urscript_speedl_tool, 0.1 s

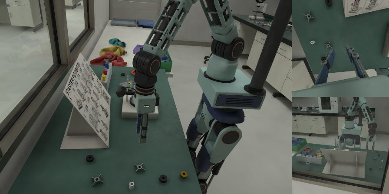R 22 522 630, 0 100 1, -19 -1 98, 46. Base. Camera 642, 4 50 87, 100 -8 0

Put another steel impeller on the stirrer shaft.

speedl(in_tool([0.031, -0.170, 0.112, -0.05, 0.02, -0.11]), a=5)
rq_move(171)
set_base([0.000, 0.000, 0.00])
